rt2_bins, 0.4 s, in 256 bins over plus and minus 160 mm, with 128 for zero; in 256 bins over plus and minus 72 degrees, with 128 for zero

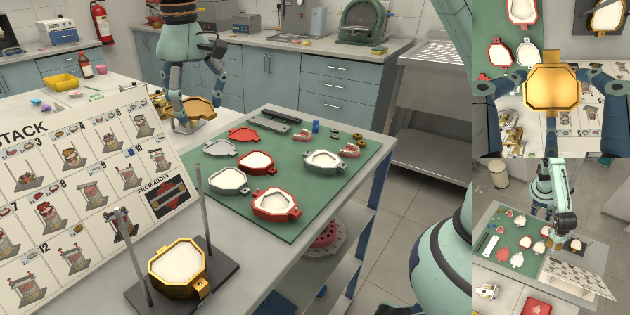R 481 258 262, 1 0 -100, 51 86 0, 92, tips 0 -47 146, 42 23 146, -58 34 147. Base. Camera 49 588 476, 59 -61 -53, -74 -67 -5

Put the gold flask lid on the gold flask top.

0 76 177 131 128 128 128 116 128 128 128 127 129 128 128 128 128 128 128 128
